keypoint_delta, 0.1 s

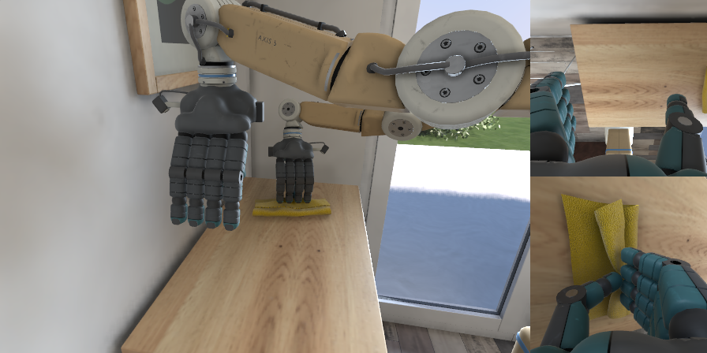R 87 422 882, 1 91 -40, 3 -40 -91, 0, tips 0 -8 175, 43 14 183, 14 14 183, -14 14 183, -43 14 183. L -74 227 506, 0 100 0, 20 0 98, 156, tips 0 97 180, 43 -93 183, 14 -93 183, -14 -93 183, -43 -93 183. Camera 1423, 0 38 93, 100 0 0

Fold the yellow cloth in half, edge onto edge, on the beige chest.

R499508503500500500499500500t500509496i500492497m500493497r500493497l500492497 L500500500500501500500501500
